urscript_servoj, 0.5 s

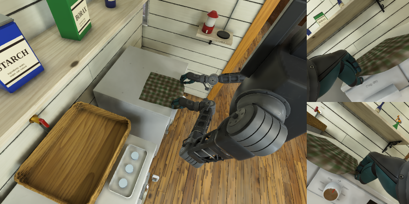R joints -38 36 -6 107 55 7 -28, 379 -304 12, 53 12 -84, 82 19 54, 0, tips 15 45 122, 21 54 126, 3 60 125, -12 46 120. L joints 12 4 -89 85 -56 -96 102, 320 -74 16, 52 11 -85, -83 -19 -53, 19, tips 15 -28 124, 21 -60 125, 4 -64 125, -13 -61 122. Torso joints 503. Base. Camera 188 552 860, 26 -53 -80, -83 -54 9
servoj([-0.6691, 0.6283, -0.1068, 1.8761, 0.9671, 0.1235, -0.4915]) # right
rq_move(255) # right
set_thumb([0.015, 0.045, 0.122]) # right
set_index([0.021, 0.054, 0.126]) # right
set_middle([0.003, 0.060, 0.125]) # right
set_ring([-0.012, 0.046, 0.120]) # right
servoj([0.2068, 0.0719, -1.5572, 1.4883, -0.9700, -1.6827, 1.7803]) # left
rq_move(204) # left
set_thumb([0.015, -0.028, 0.124]) # left
set_index([0.021, -0.060, 0.125]) # left
set_middle([0.004, -0.064, 0.125]) # left
set_ring([-0.013, -0.061, 0.122]) # left
set_torso([0.503])
set_base([0.000, 0.000, 0.0000])

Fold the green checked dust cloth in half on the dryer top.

servoj([-0.6663, 0.6274, -0.1126, 1.8667, 0.9688, 0.1192, -0.4895]) # right
set_thumb([0.019, 0.072, 0.107]) # right
set_index([0.019, 0.034, 0.116]) # right
set_middle([0.004, 0.047, 0.120]) # right
set_ring([-0.012, 0.047, 0.120]) # right
servoj([0.1980, 0.0701, -1.5618, 1.4849, -0.9761, -1.6879, 1.7859]) # left
rq_move(249) # left
set_thumb([0.015, -0.036, 0.124]) # left
set_index([0.021, -0.050, 0.126]) # left
set_middle([0.004, -0.055, 0.125]) # left
set_ring([-0.013, -0.051, 0.122]) # left
set_base([0.000, 0.000, 0.0001])
